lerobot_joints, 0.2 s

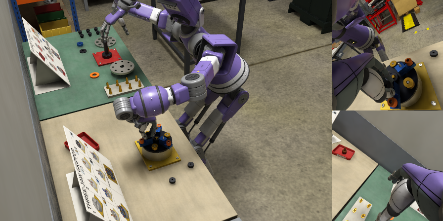R joints 133 49 -53 125 -94 113 -109, 421 -155 332, 0 0 -100, 100 0 0, 96, tips 15 -12 123, 21 106 124, 4 106 125, -13 107 122. L joints 134 49 -112 64 123 -114 -146, 482 358 122, 1 0 -100, 95 32 1, 16, tips 16 -31 124, 24 -59 124, 5 -64 126, -10 -43 55. Torso joints 362. Base. Camera 888 1446 1211, -32 -70 -64, -90 43 -2
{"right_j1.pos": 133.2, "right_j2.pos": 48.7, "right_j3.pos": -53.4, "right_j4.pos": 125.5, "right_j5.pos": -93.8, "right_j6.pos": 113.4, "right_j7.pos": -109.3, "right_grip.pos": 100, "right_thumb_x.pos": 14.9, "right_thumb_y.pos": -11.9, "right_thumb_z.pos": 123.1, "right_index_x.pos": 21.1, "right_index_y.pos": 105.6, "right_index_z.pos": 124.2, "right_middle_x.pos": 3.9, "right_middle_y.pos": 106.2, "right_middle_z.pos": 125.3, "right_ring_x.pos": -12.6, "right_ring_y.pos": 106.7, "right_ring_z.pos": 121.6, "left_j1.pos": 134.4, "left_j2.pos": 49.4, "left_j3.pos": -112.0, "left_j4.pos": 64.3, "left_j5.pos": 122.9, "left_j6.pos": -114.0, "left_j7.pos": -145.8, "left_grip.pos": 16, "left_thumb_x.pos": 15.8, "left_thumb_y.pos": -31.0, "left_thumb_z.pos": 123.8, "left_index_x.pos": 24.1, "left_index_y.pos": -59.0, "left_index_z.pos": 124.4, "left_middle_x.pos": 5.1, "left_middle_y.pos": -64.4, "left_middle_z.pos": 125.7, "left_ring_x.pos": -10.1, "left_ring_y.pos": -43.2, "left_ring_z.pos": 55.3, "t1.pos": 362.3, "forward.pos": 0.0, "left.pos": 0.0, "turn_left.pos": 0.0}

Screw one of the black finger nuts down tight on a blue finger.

{"right_j1.pos": 133.1, "right_j2.pos": 48.8, "right_j3.pos": -53.4, "right_j4.pos": 125.5, "right_j5.pos": -93.8, "right_j6.pos": 113.3, "right_j7.pos": -109.3, "right_grip.pos": 100, "right_thumb_x.pos": 14.9, "right_thumb_y.pos": -11.9, "right_thumb_z.pos": 123.1, "right_index_x.pos": 21.1, "right_index_y.pos": 105.6, "right_index_z.pos": 124.3, "right_middle_x.pos": 3.9, "right_middle_y.pos": 106.2, "right_middle_z.pos": 125.3, "right_ring_x.pos": -12.6, "right_ring_y.pos": 106.7, "right_ring_z.pos": 121.6, "left_j1.pos": 138.7, "left_j2.pos": 45.6, "left_j3.pos": -119.1, "left_j4.pos": 70.0, "left_j5.pos": 115.6, "left_j6.pos": -114.9, "left_j7.pos": -166.0, "left_grip.pos": 1, "left_thumb_x.pos": 14.3, "left_thumb_y.pos": -63.2, "left_thumb_z.pos": 109.1, "left_index_x.pos": 21.1, "left_index_y.pos": -44.1, "left_index_z.pos": 117.9, "left_middle_x.pos": 5.1, "left_middle_y.pos": -44.1, "left_middle_z.pos": 115.6, "left_ring_x.pos": -10.0, "left_ring_y.pos": -42.4, "left_ring_z.pos": 56.1, "t1.pos": 363.0, "forward.pos": -0.1, "left.pos": 0.0, "turn_left.pos": 0.0}
